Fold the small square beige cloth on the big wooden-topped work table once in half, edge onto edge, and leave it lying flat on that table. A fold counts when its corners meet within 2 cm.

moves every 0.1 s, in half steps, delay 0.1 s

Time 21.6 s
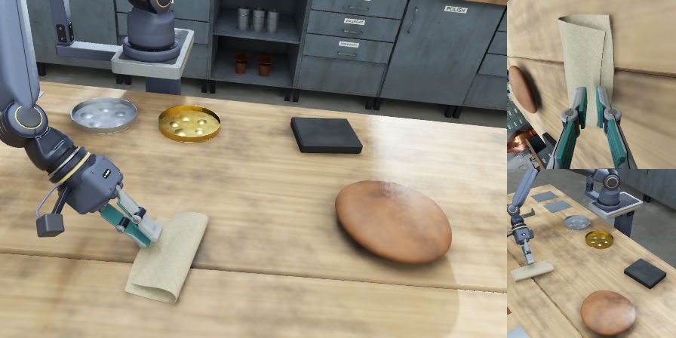C536 R472617361570571490430571510016e414532424

hold
hold
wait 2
R487488501500500500540
R475476503499496501540
R475462503491472514540
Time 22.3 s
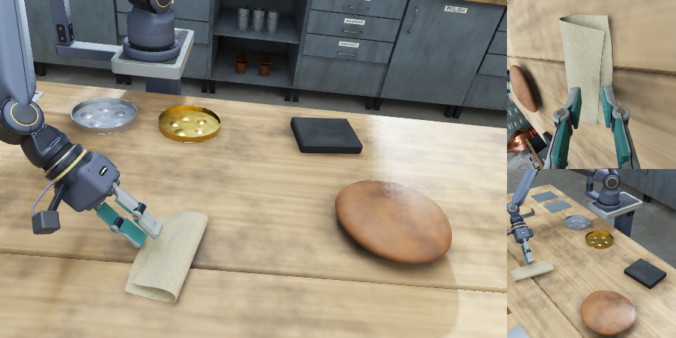C536 R470616362570571490430571509026e413531424

R484452499483446525540
R510460493477432531540
R533478490474428534540
R541494490474426537540
R542504492474426537540
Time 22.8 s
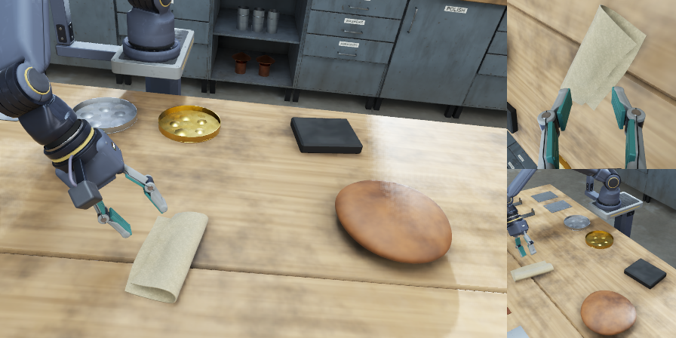C536 R472607360549587508424548456055e424526422

R542514492473426535537
R538522493474428534500
R535532496476428535500
R533540496474430534500
R527550496482448524500
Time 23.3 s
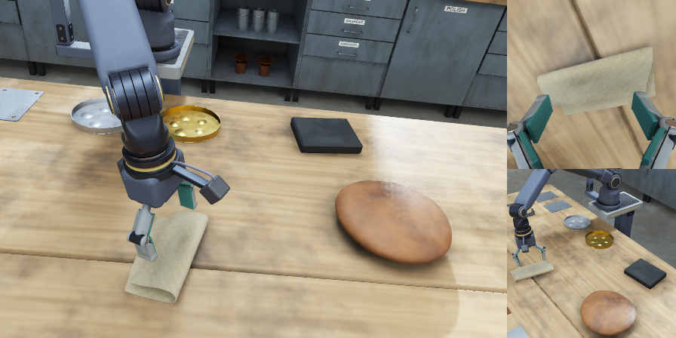C536 R483614358507600505472507404096e449527417

R518556499489470514500
R510548499493486507500
R506532500
R501516501
hold
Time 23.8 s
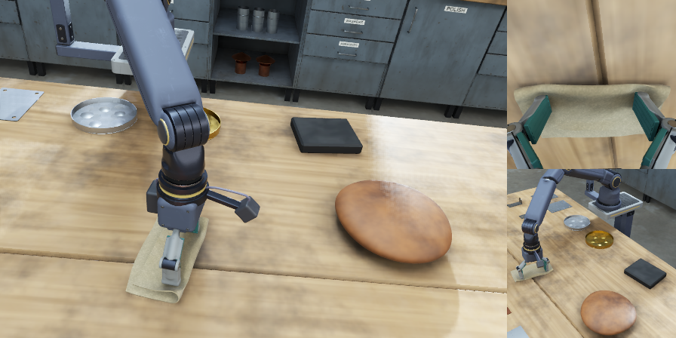C536 R486625358499600500486500401096e454531415

R500502500
hold
R500498500
R499482501e490492501
R496460501
R487440501
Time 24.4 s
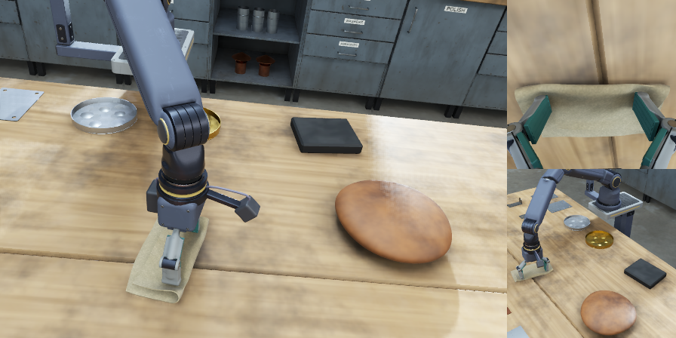C536 R486623358500600500486500401096e453530415

R477430503
R466428506
R458432508
R450440507
R450450507
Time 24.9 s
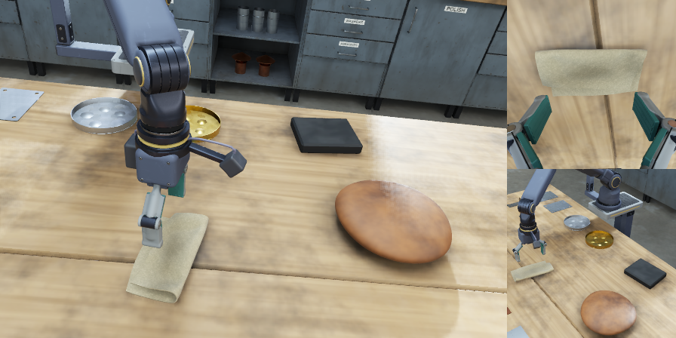C536 R479605359500600499485499401096e447519421

R459462507503502500500
R470476504
R483490503
R494496500
hold
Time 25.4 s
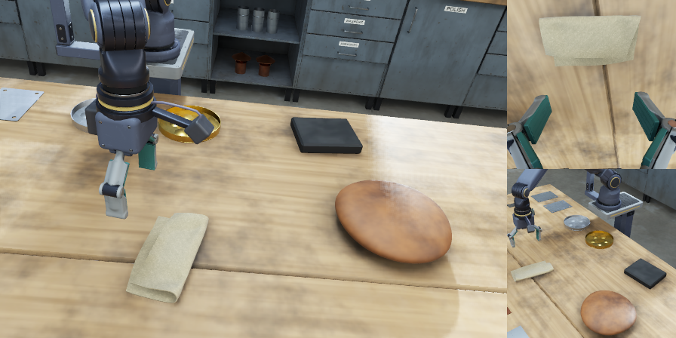C536 R469596361500600500485500401096e442513425

hold
R504508501500516500460
R508514503500536500460
R510520504500552497460
R510524504500562497500
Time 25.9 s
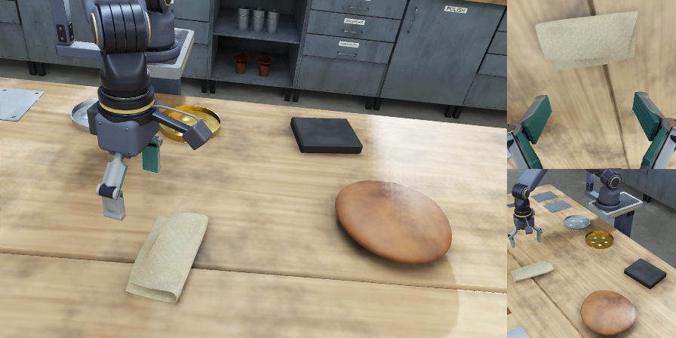C536 R470597361500600501472501404096e443513425

R508526503501566499460
R508528503501568499460
R504530501501568499460
R503530500501568499460
R501528501501568499464
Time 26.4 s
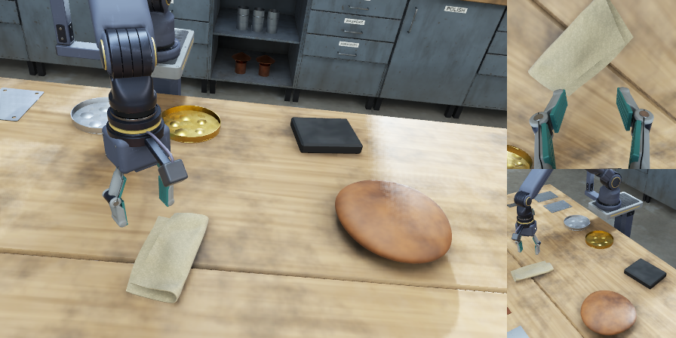C536 R472605362502600501420502439058e448514424

R501528501500568497500
R501530501500568497500
R501532501501566499500
R500536500500554500500
R500540500500538500500
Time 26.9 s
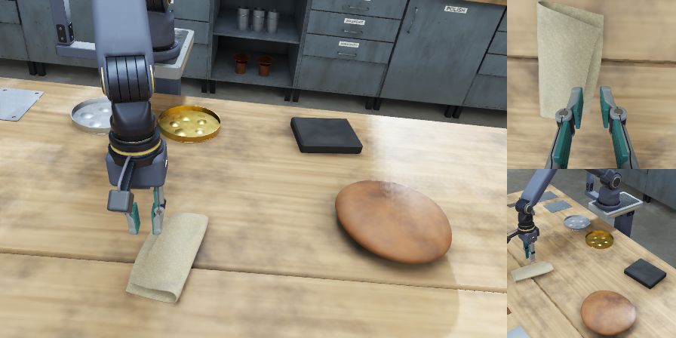C536 R472614362504600500400504506022e453517422

R501538501500520500500
R500532500e494516489
R500516500e493510493
R499508501500500500500
hold
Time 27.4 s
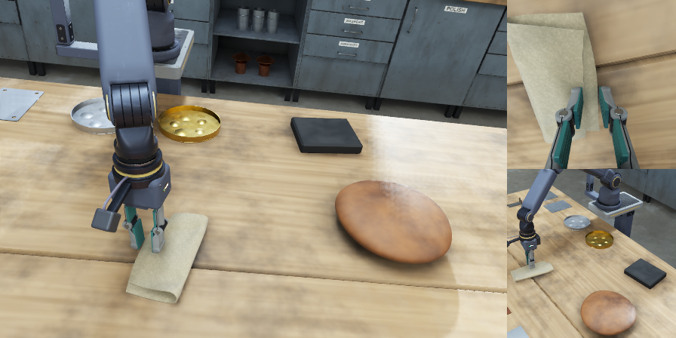C536 R472621362504600499402504519022e453520421

hold
R499500501
R496494501
R496494501
R494498500
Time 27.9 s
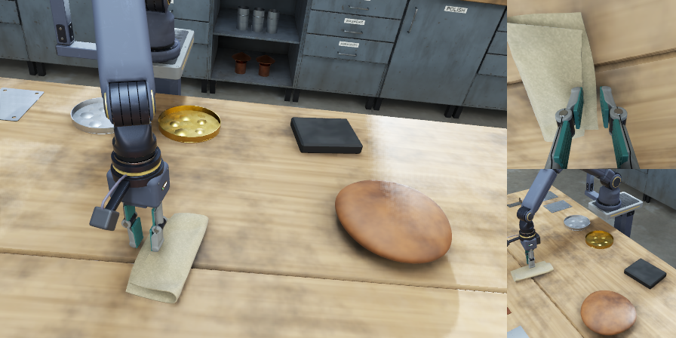C536 R472620362504600499402504519022e453519421

R497506500
R499510501
R500508500
hold
hold
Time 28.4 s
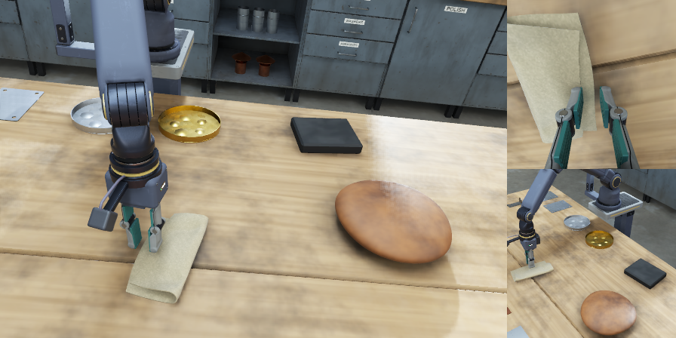C536 R471621362504600499402504519022e452520421

R499506501500500500478
hold
R499506501501500501500
hold
hold
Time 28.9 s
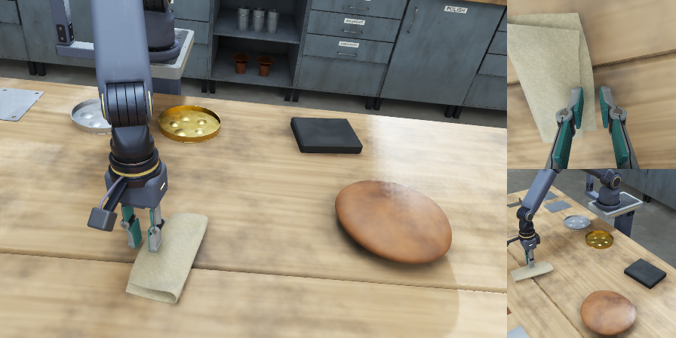C536 R471621362504600499402505519019e452520421

R499506501
hold
hold
hold
R501506501
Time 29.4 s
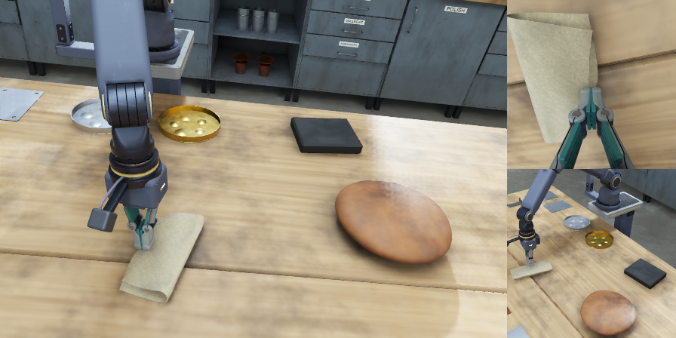C536 R471621362504600499402504519000e452520421

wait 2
R501492504
R503478508
R506472520
R508476531
R513488538
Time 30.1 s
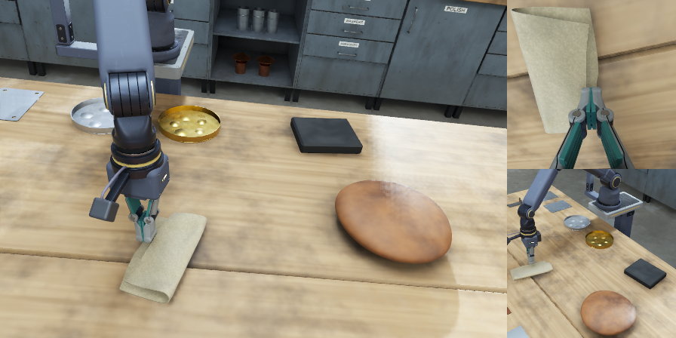C536 R472617365504600499402504519000e453516423

R513498541501500499500
R511504537
R508504528
hold
R500502503
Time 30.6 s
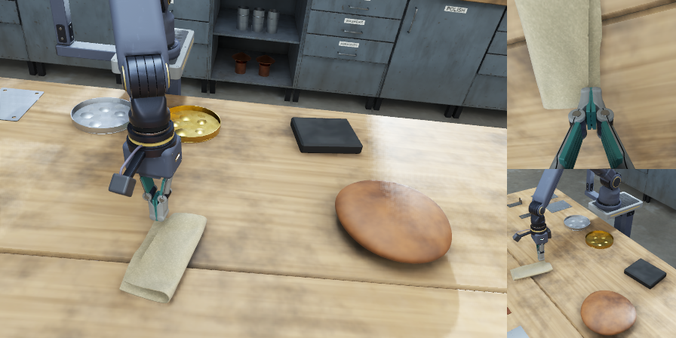C536 R475616374505600499402505519000e454510428

hold
R500500500
R503498500
R514490497500500503500
R527484493
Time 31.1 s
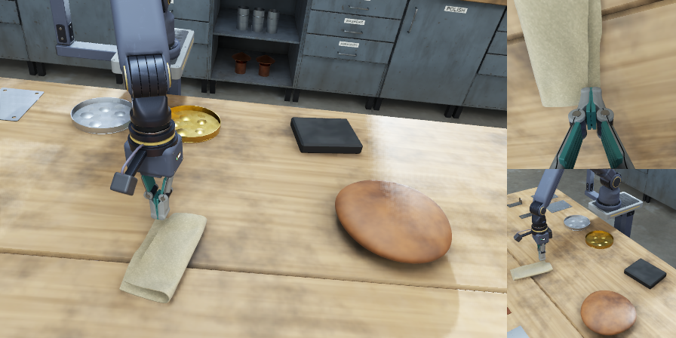C536 R475616375505600499402505519000e454510428

R538484490501502504500
R542492492501502504500
R535514493501500504500
R524532496
R513536499499500501500
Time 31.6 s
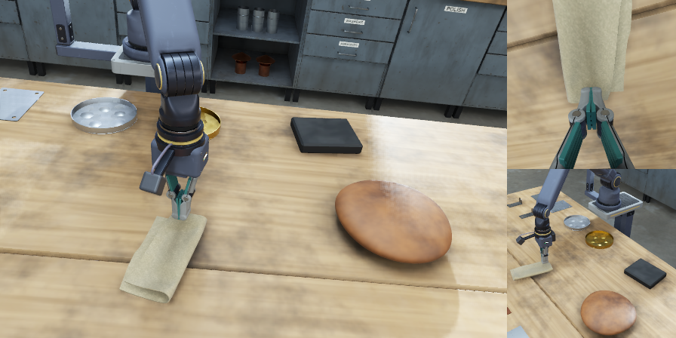C536 R484615373501600500402501520000e461512427

R504530499499500501500
R501518499
hold
hold
hold
R494504500
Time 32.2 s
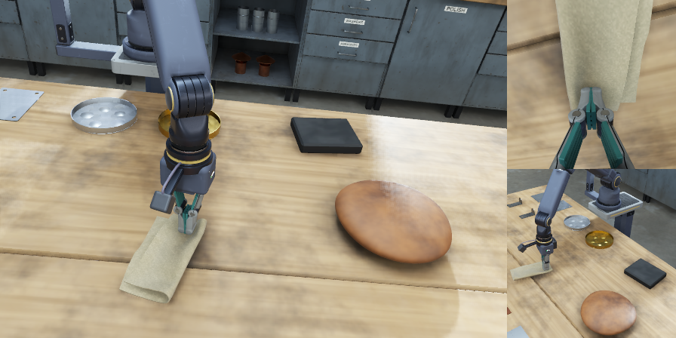C536 R486621372500600500402500520000e463516425

R490506499
R486506500
R482506499
R479506498
R479506498
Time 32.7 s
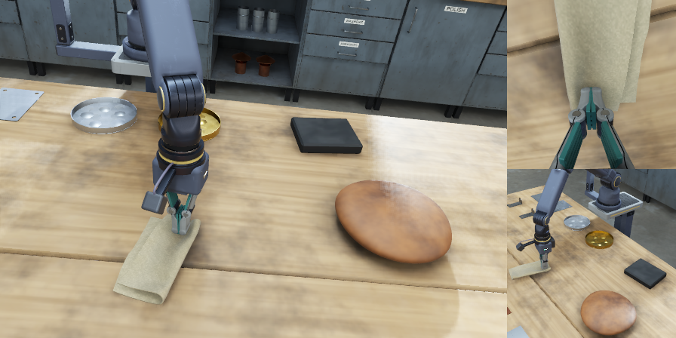C536 R483621372500600500402500520000e462516424

R479506498
R479506498
R482508499
R486508500
R492508500
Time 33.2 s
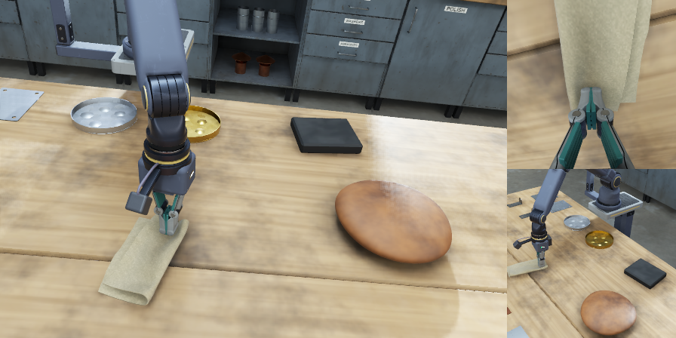C536 R479621371500600500402500520000e459515424

hold
hold
R494492500500494500538
R487476499500486500500
R477468497500482497500
R469472494500480497500
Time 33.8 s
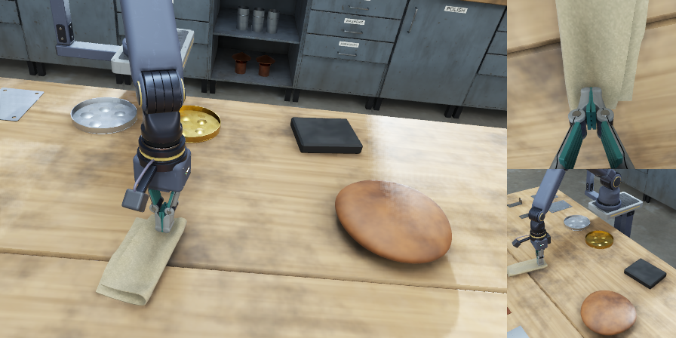C536 R477619371500600500401500515000e457514425

R470500493500482497500
R475526494499484499500
R486536497500490500500
R496532499
R499518499
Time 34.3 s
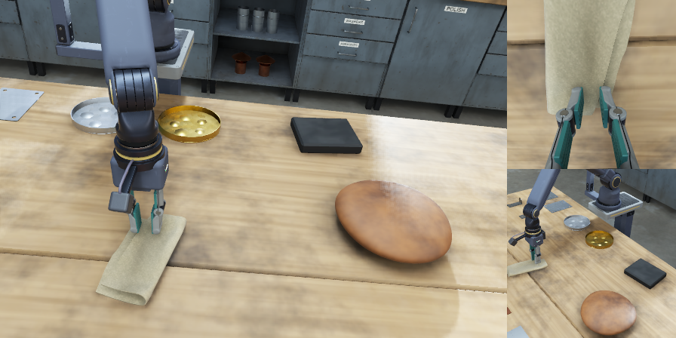C536 R470620370502600500400502499025e452515424

R499512501
hold
hold
R494510503500500500490
R487508501500500500490
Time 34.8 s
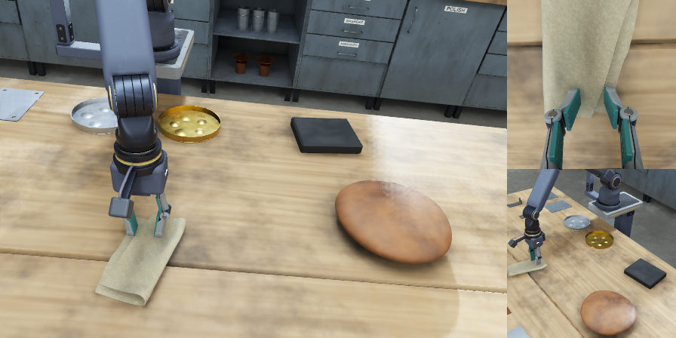C536 R470621369502600500400502499037e451516423

R479508501501502501490
R476506501
R476506501
R475508503499500501490
R475508503501500501490
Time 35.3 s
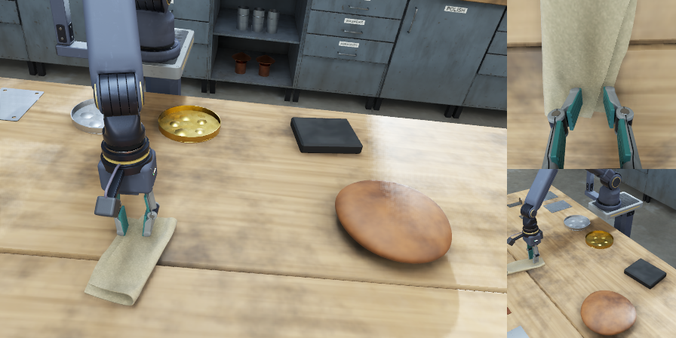C536 R466621369503600500400503499029e449515424

R475508503501500501490
R476508501501500501490
R476508501501502501490
R477508503500502503492
R480508503500500503495
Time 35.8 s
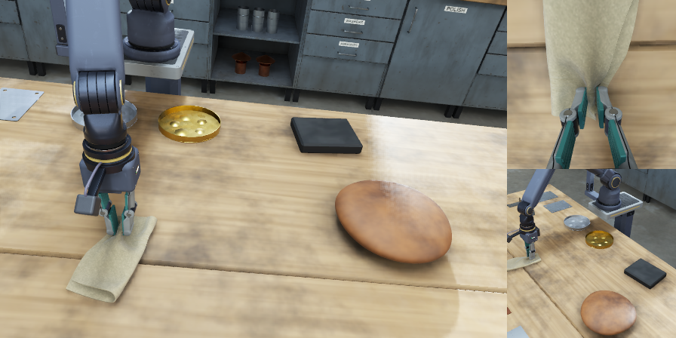C536 R460621369503600500400503499011e445515424

R486508503501500501495
hold
hold
hold
R500500500500500500500
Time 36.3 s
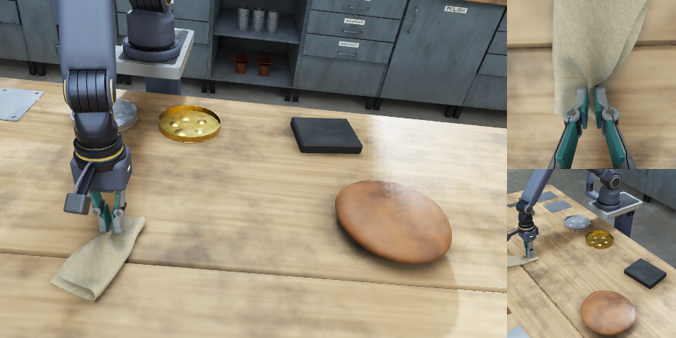C536 R457621369502600500400502499008e444515424

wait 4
R500500500
hold
hold
hold
R500500500500500500531
hold
hold
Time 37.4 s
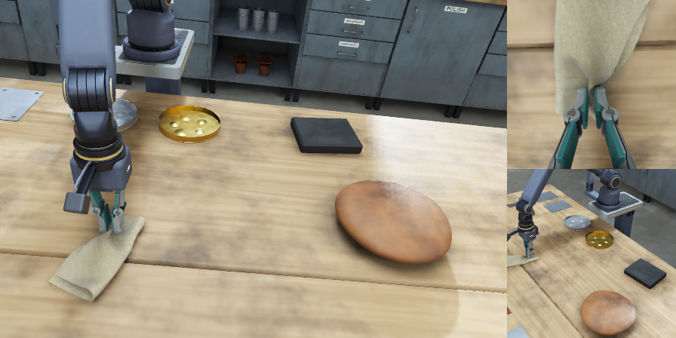C536 R457620369502600500400502499009e444515424

hold
hold
hold
hold
hold
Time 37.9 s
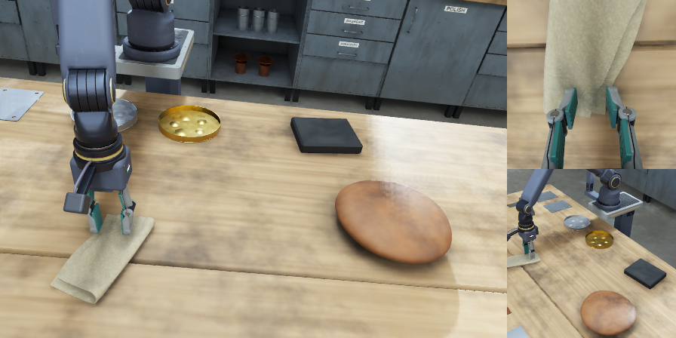C536 R457620369502600500400502499039e444515424

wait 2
R500492503500506500478
R497482508501510499500
R493476516500512497500
R491480523500514497500
R491504523500514497500
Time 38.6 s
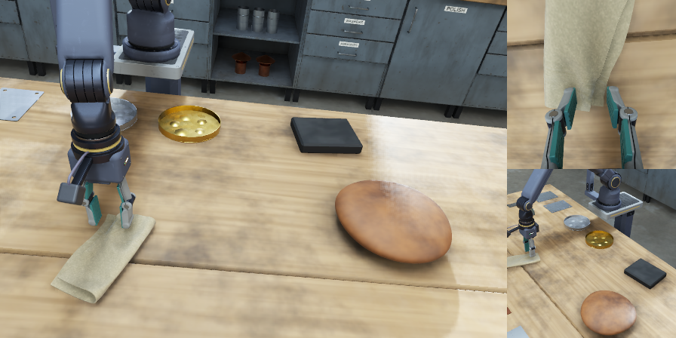C536 R456617371503600500400503506038e444512427

R493528518500512497500
R496534510
R499526501
R500514500
hold
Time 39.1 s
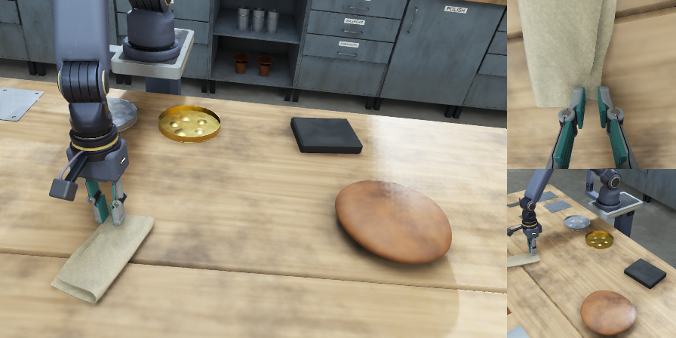C536 R455621374505600499401505514017e443511427

R500516503
hold
R499514501503500500492
R494510503503500500492
R487506504500500500492
R480506506
R479506504501500501500
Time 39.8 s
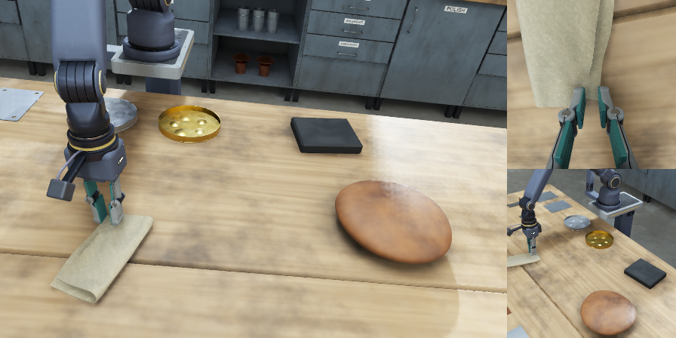C536 R454621375506600499401506514016e442511427

R479506504501500501495
R479506504
R479506504
R480506503501500501495
R487506501
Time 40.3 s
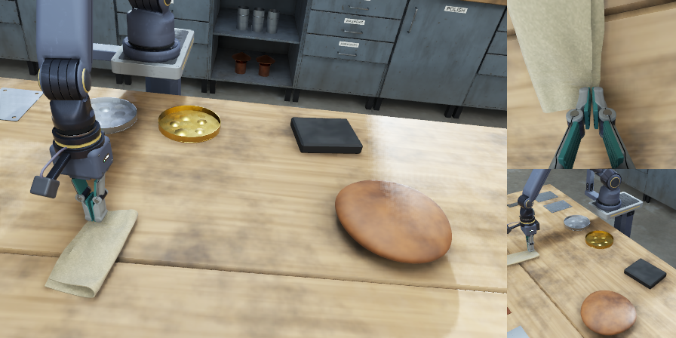C536 R448621375506600499401506514002e439511428

hold
hold
R499506501
R499504501
R497496500
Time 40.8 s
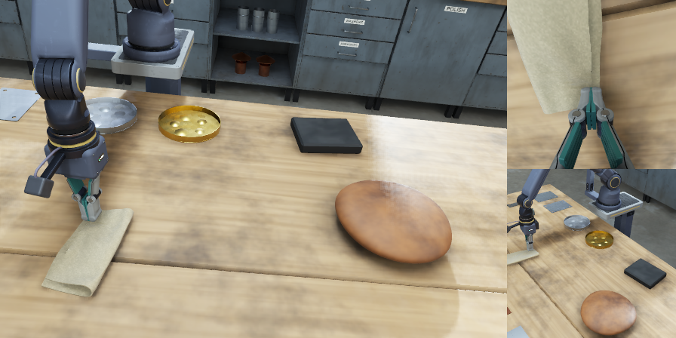C536 R447621375505600499401505514000e438511428

R497486497
R499484490
R499488484
hold
R500498497
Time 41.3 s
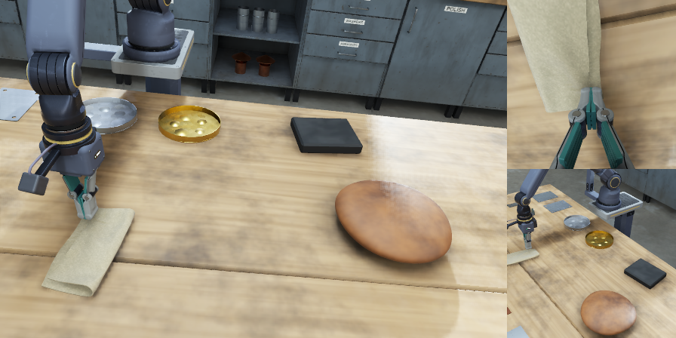C536 R446618373505600500401505514000e438511428

hold
hold
R499490504500482497519
R499484510499462496500
R497498514500452494500
R499518516500450494500
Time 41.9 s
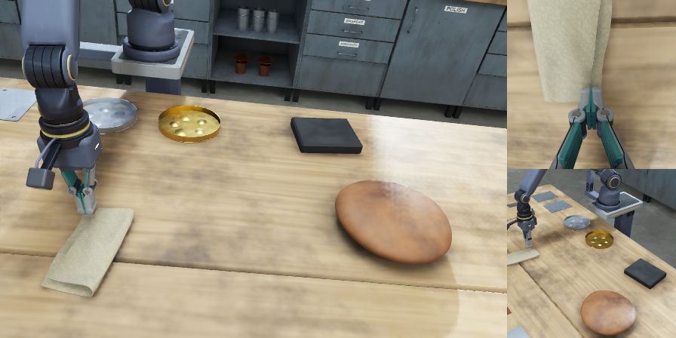C536 R446616375507600500400507495000e436510430

R497526511499466496500
R499522504500488497500
R500514500
R500504500500500500500
hold
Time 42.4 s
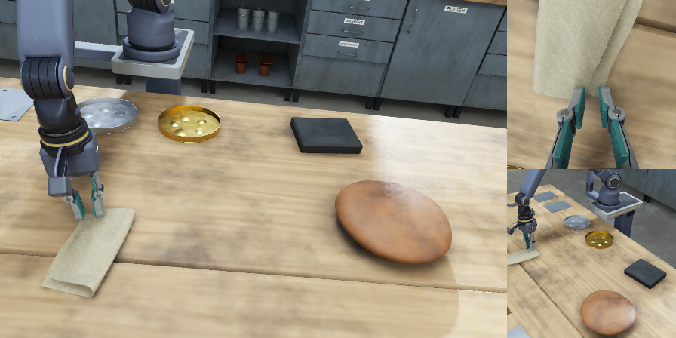C536 R446621376510600502404510475019e432512429

hold
R501504501500500500490
R501504501500500500490
R500504500501500501490
hold
R501506501501502499493
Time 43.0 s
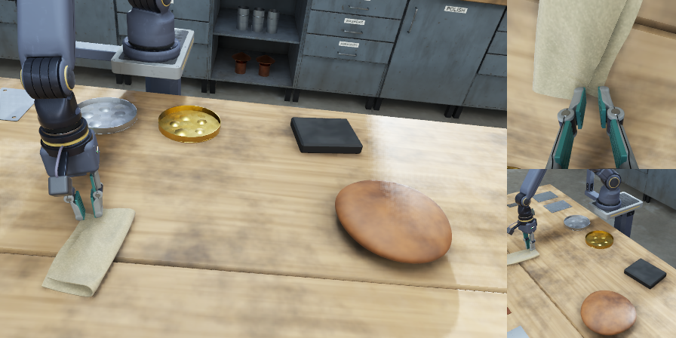C536 R445621376509600502404509475010e432512428

hold
hold
hold
hold
R501506501500500500495
